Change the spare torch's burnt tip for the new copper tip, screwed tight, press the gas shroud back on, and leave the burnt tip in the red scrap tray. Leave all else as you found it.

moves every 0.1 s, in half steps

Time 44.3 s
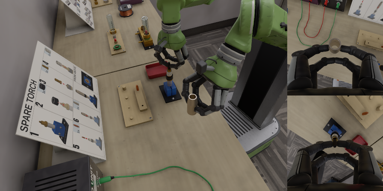C548 R507624397500600500417500556005t518489630i518510631m482506630r482495630e556575455 L518611336452583472450501587020t518517631i518480631m482495631r482505631e609593387

R496498505500460500500e496492500 Li504512495e500498500
R501498503500486500500 Li504512495
Li504512495
Li504512495
Rt500506497i500490495m500491495r500509495 Li504512495
R502498501500502500500t500502499i500497499m500497499r500503499 Li504512495
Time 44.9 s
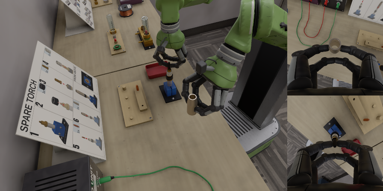C548 R506624397500600500408500540005t518489630i518510631m482506630r482495630e556574455 L518611336452583472450501587020t518517631i518480631m482495631r482505631e609592388

R504500502500508500500t500499500i500501500m500501500r500499500 Li504512495
R504500500500526500500t500499500 Li504512495
R508500497500550500500t500498500i500502500m500502500r500498500 Li504512495
R510498494500580500500t500498500i500502500m500502500r500498500 Li503512495
R511500490500604500500t500494500i500505500m500507500r500493500 Li503512495
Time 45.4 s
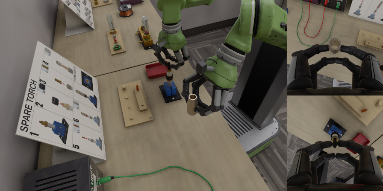C548 R508624396500600500429500570010t518487631i518513631m482509630r482492630e556576454 L518611336452583472450501587020t518517631i518480631m482495631r482505631e609592388

R511500485500616500500t500495500i500504499m500507500r500492500 Li503512495
R508498484500620500500t500498500i500502499r500493500 Li503512495
R503496484500620500500t500501500 Li503512495
R500498482500618500500 Li503512495
R496500485499618502500 Li503512495
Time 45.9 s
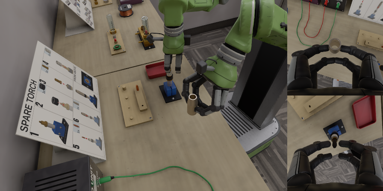C548 R509624392500600500528500596017t518483631i518516630m482515630r482484630e555582450 L519611336452583472450501587020t518517631i518480631m482495631r482505631e609592388

R493498488499618502500e486510482 Li503512495
R489498490500620500500e485500484 Li503512495
R486498491500618500500e485496486 Li503512495
R485500495500620500500e487496490 Li503512495
R483498499500618500500e487498494 Li503512495
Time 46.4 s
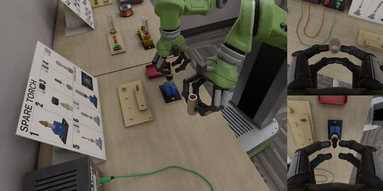C548 R506624389500600500595500530017t518484631i518516630m482516630r482484630e552583446 L519611336452583472450501587020t518517631i518480631m482495631r482505631e609593387

R482498505499618502500m500501500e486502496 Li503512495e496500498
R482498509499618502500 Li503512495
R483496512498620499500e490502502 Li503512495
R489498515498620499500e493496506 Li503512495
R491500518500618500500e495498506 Li503512495
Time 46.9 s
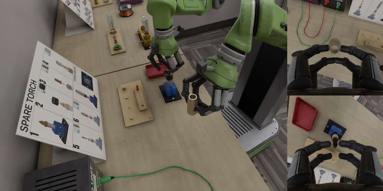C548 R501623390500600500563500422017t518484631i518516630m482516630r482484630e549583446 L518611336452583472450501587020t518517631i518480631m482495631r482505631e609592388

R495500520500618500500e497504507 Li503512495
R497498521500620500500e499502511 Li503512495
R501498521500620500500 Li503512495
R506498520500620500500 Li503512495
R511500519500620500500 Li503512495
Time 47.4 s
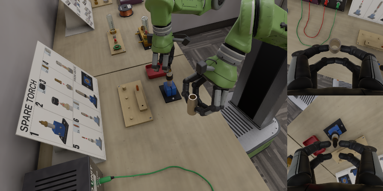C548 R500623395500600500460500408017t518484631i518516630m482517630r482484630e550586449 L518611336452583472450501587020t518517631i518480631m482495631r482505631e609592388

R515500516500618500500 Li503512495
R515500514500614500500 Li502512495
R515498510500594500500 Li502512495
R513498506500568500500 Lt501492495i502512495
R507498503500538500500 Li502512495
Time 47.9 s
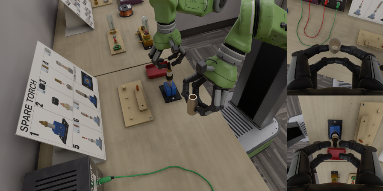C548 R503623398500600500403500476017t518484631i518516630m482517630r482484630e552589451 L518611336452583472450501587020t518517631i518480631m482495631r482505631e609592388

R504500502500516500500 Lt500492495i502512495
R502498501500506500500 Li502512495
Li502512495
Li502512495
Li502512495
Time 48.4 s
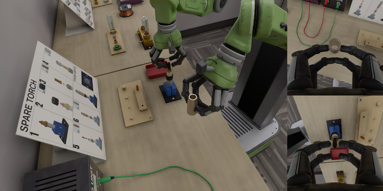C548 R504624398500600500401500484017t518484631i518516630m482517630r482484630e552589451 L518611336452583472450501587020t518517631i518480631m482495631r482505631e609592388

Rt500503500i500498500m500498500r500502500 Li502512495
R501498503500498500500t500505500i500495500m500495500r500505500 Li502512495
R501498503501496498500 Li502512495
Rt500504500i500495500m500495500r500505500e499488502 Li502512495e498502499
R501498503500498500500t500501500i500498500m500495500r500505500 Li502512495
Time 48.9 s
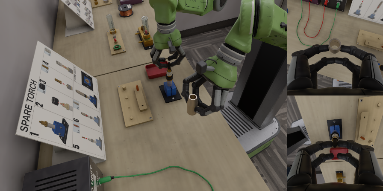C548 R504623398500600500402501482008t518488631i518512631m482512630r482489630e552588451 L518611336452583472450501587020t518517631i518480631m482495631r482505631e609592388

Rt500498500i500501500m500495500r500505500 Li502512495
R502498501500498500500m500495500r500505500 Li502512495
R502498501t500500499i500499499m500498500r500502500e501492503 Li502512495
R501498503498494499500t500504498i500494497m500497497r500504497e501490503 Li502512495e498502499
R499500502498476499500t500508496i500489494m500492494r500508494 Li502512495
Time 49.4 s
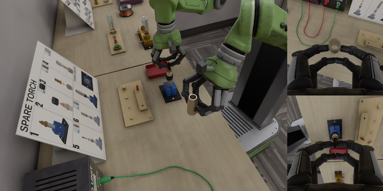C548 R503623398501600500403501477007t518489630i518511630m482507630r482494630e552586452 L518611336452583472450501587020t518517631i518480631m482495631r482505631e609593388

R496500500500452500500t500509496i500487493m500489493r500511493 Li502512495
R490498498499420502500 Li502512495
R488498492499394502500i500487493 Li502512495
R488498488500384500500 Li502512495
R491498487500382500500 Li502512495
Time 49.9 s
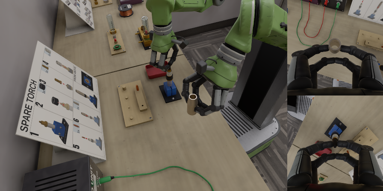C548 R500623395501600500452501412005t518490630i518511630m482506629r482494629e551582450 L518611336452583472450501587020t518517631i518480631m482495631r482505631e609593388

R496498485498382499500 Li502512495
R499498484497382501500 Li502512495
R503498484499382502500 Li502512495
R508498484499380502500 Li502512495
R513498486500380500500 Li502512495
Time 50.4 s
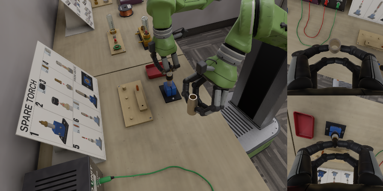C548 R501623390500600500556500417005t518490630i518511630m482506629r482494629e550576448 L518611336452583472450501587020t518517631i518480631m482495631r482505631e609593388

R514498489500382500500 Li502512495
R517498493500382500500 Li502512495
R520498496500382500500 Li502512495
R522498500498382499500 Li502512495
R521498503498382499500e512496508 Li502512495
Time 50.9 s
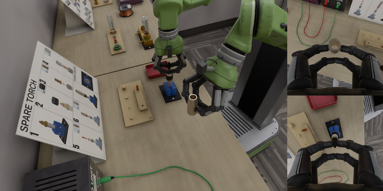C548 R505623388501600500599499511005t518490630i518511630m482506629r482494629e552571448 L518611336452583472450501587020t518517631i518480631m482495631r482505631e609593388

R521498508500382500500e512506508 Li502512495
R519498511500382500500e511508510 Li501512495
R517498515500380500500e510508511 Li501512495
R514498518498382499500e509510513 Li501512495
R508498520498382499500e507510512 Li501512495
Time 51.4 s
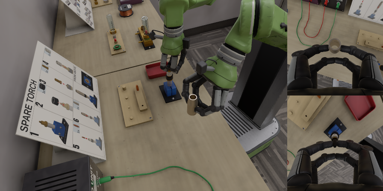C548 R509623391500600500537500593005t518490630i518511630m482506629r482494629e556573451 L518611336452583472450501587020t518517631i518480631m482495631r482505631e609593387

R505498522500382500500e506510512 Li501512495e498494499
R500498522500380500500e502510510 Li501512495
R497500521500380500500e500506509 Li501512495
R493500519500382500500e497502507
R491500518500386500500e496502505
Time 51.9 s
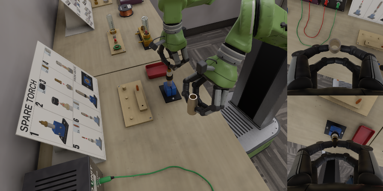C548 R508623396500600500435500576005t518489630i518510630m482506629r482494629e557575454 L519611336452583472450501587020t518517631i518480631m482495631r482505631e609593388

R491498514500404500500
R493498510500426500500
R497498505500460500500
R500500504500486500500
hold
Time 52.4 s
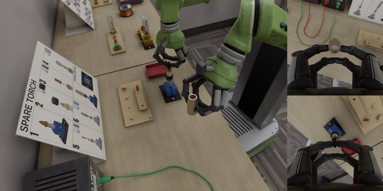C548 R506623397500600500408500540005t518489630i518510630m482506629r482494629e556574455 L518611336452583472450501587020t518517631i518480631m482495631r482505631e609593388

hold
R504498502500502500500t500506496i500491495m500492495r500508495
R504498502500508500500t500502499i500497499m500497499r500503499
R506500501500526500500t500499500i500501500m500501500r500499500
R508500497500550500500t500498500
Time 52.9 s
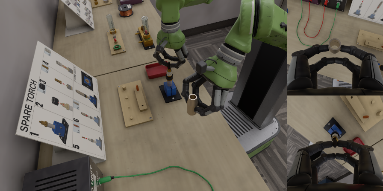C548 R507623397500600500414500552008t518488630i518512631m482507630r482493630e556574455 L518611336452583472450501587020t518517631i518480631m482495631r482505631e609593388

R512500494500580500500t500498500i500501500m500502500r500498500
R511498490500604500500t500498500i500502500m500502500r500498500
R511498485500616500500t500495500i500505500m500507500r500493500
R508498484499620502500i500504500m500507500r500492500
R503498484500620500500t501498500i500502500m500506501
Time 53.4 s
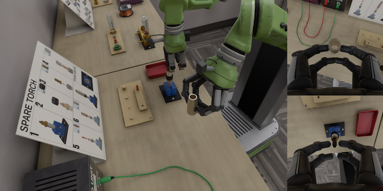C548 R509623393500600500495500600017t518483630i518516631m482514630r482486630e556580452 L518611336452583472450501587020t518517631i518480631m482495631r482505631e609593388

R500498482500618500500
R494498484500618500500e489508481
R491500487500618500500t500501500r500499501e486506482 Le498498499
R489500490500620500500e487500485
R486498491500620500500e485502486 Le498496499
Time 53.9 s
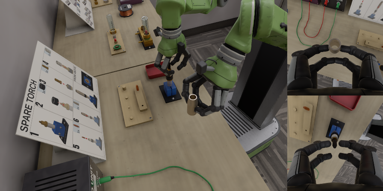C548 R507623389501600500586499550016t519484630i518516631m482516631r482484631e553582448 L518611336452583472450501587020t518517631i518480631m482495631r482505631e609593388

R485498495500620500500e485502489 Le498494499
R483498499500618500500
R482498505500618500500e489500495
R482498509500620500500e491496500
R485498513500618500500e494496504
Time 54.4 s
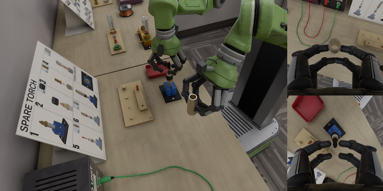C548 R502623389501600500585499447016t519484630i518516631m482516631r482484631e550582446 L518611336452583472450501587020t518517631i518480631m482495631r482505631e610591388

R489500515502620501500e494502504
R491498518502620501500e497502505
R493498519500618500500e498504508
R497498521500618500500e499502511
R503500521500620500500e505500513 Le495506497
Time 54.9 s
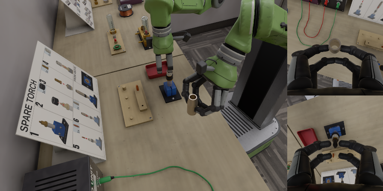C548 R500623393501600500492500400016t519484630i518516631m482516631r482484631e549583448 L518611336452583472450501587020t518517631i518480631m482495631r482505631e610591388

R507498519500618500500e507500512
R511498519500620500500e507502512
R512498517500620500500e508502511
R515500514500616500500e509510509
R515500510500594500500
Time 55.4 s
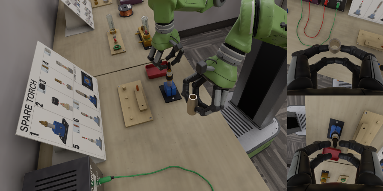C548 R503623397500600499409500459016t519484630i518516631m482516631r482484631e552584452 L519611336452583472450501587020t518517631i518480631m482495631r482505631e610592388

R513498506500566500500
R507498503500538500500
R504500502501518498500
hold
R501498503
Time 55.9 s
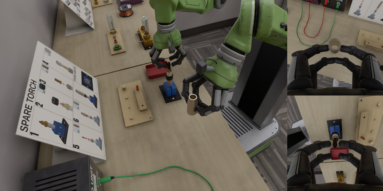C548 R504623398501600500402501483016t519484630i518516631m482516631r482484631e552586452 L518611336452583472450501587020t518517631i518480631m482495631r482505631e609592388

hold
hold
R502498501499498502500t500503500i500497500m500497500r500503500
R502498501501498503500t500505500i500495500m500495500r500505500
R501498503501498503500i500495500m500495500r500505500
R501498503500498500500t500504500i500495500m500495500r500505500
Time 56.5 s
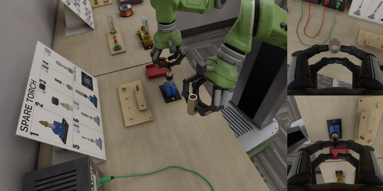C548 R504623398499600500402499481008t519488631i518512631m482511631r482488631e553586452 L518611336452583472450501587020t518517631i518480631m482495631r482505631e609592388

Rt500498500i500499500m500495500r500505500
R502498501500498500500t500498500i500500499m500495500r500505500
Rm500495500r500505500
R502500501500494500500t500503498i500494497m500497497r500503497
R497498501500476500500t500507496i500489494m500493494r500507494
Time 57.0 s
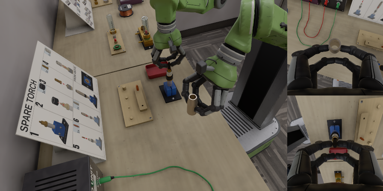C548 R503623397500600500403500477007t519488630i518511630m482506630r482493630e552586452 L518611336452583472450501587020t518517631i518480631m482495631r482505631e609592388

R494498499500452500500t500509495i500486492m500490492r500511492
R491498496500422500500t500507496i500487493r500510494
R490496493500400500500t500508496r500510494
R491496491500390500500
R493498488500388500500i500487493e494472493 Le498502499
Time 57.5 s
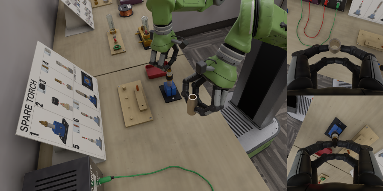C548 R500623395500600501449501414005t519489630i518511630m482505628r482494629e551582450 L518611336452583472450501587020t518517631i518480631m482495631r482505631e609592388

R496498485500386500500
R501498485500386500500
R503498484498386499500
R507498486498388499500
R510496487500388500500
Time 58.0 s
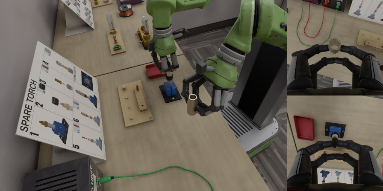C548 R500623391500600500548500412005t519489630i518510631m482505628r482494629e550575448 L518611336452583472450501587020t518517631i518480631m482495631r482505631e609592388

R512496488499388502500
R515498492499388502500
R518498495500388500500
R519498498500388500500e505496498
R520498501500386500500
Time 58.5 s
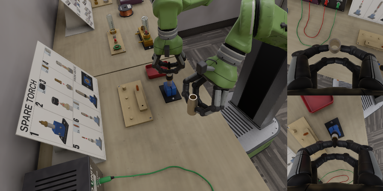C548 R504623388500600500599500486005t519489630i518510631m482505628r482494629e552572448 L519611336452583472450501587020t518517631i518480631m482495631r482505631e609593388

R520498505500388500500e509500504
R518498509502388501500e510502507
R516498512502388501500e509504509
R515498516500388500500e508506511
R512496517500386500500e507510512 L501498503
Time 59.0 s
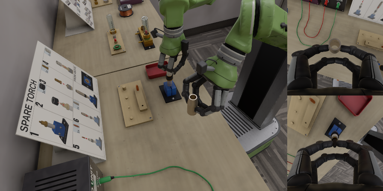C548 R509623390500600500554500584005t519489630i518510631m482505628r482494629e555572450 L519611336452583472450500587020t518517631i518480631m482495631r482505631e609593387

R508496520500386500500e506512512 Le500494500
R504498520500388500500e502508510
R501498521500388500500e502506510
R499500520502388501500e500506509
R496498518502390501500e499504506
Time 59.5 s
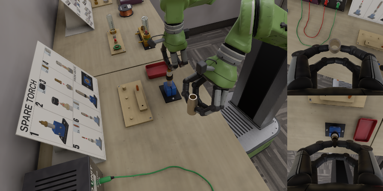C548 R509623395499600500456500590005t519489630i518510631m482505628r482494629e557575454 L518611336452583472450501587020t518517631i518480631m482495631r482505631e609592388

R493498514500406500500e496500505
R495498511501430498500e495498502
R498490508501460498500e496496498
R500482504e497496496
R501478503e497494496 Li499512495
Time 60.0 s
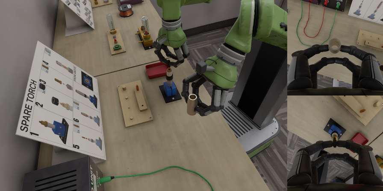C548 R508620397500600500422500563005t519489630i518510631m482505628r482494629e556574455 L518611336452583472450501587020t518517631i518480631m482495631r482505631e609592388

R502480501 Li499512495
R502486501 Li499512495
Li499512495
Li499512495
Li499512495
R500498504499502502500 Li499512495
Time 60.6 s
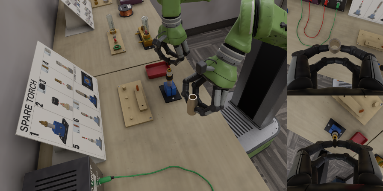C548 R508618397500600500423500563005t519489630i518510631m482505628r482494629e556573454 L518611336452583472450501587020t518517631i518480631m482495631r482505631e609592388

R497498512498510504500 Li498512495
R493498523498522504500 Li498512495
R486498538496540505500 Li498512495
R480498552492558507500 Li498512495
R473500562489572508500 Li498512495
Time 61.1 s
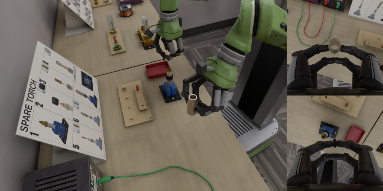C548 R503618405495600496449500586005t519489630i518510631m482505628r482494629e558577460 L518611336452583472450500587020t518517631i518480631m482495631r482505631e609592388

R468502567488578507500 Li498512495
R467508564486580507500 Li498512495
R471516557486580507500 Li498512495
R472524549484580506500 Li498512495
R474532541482578505500 Li498512495
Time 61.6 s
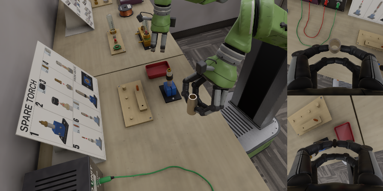C548 R494622420484598489519514597005t519489630i518510631m482505628r482494629e561588469 L518611336452583472450501587020t518517631i518480631m482495631r482505631e609592388

R476540533480574504500 Li498512495
R477546529479574503500 Li498512495
R481552522478572500500 Li498512495
R483558516478568500500 Li498512495
R489556510479558501500 Li498512495
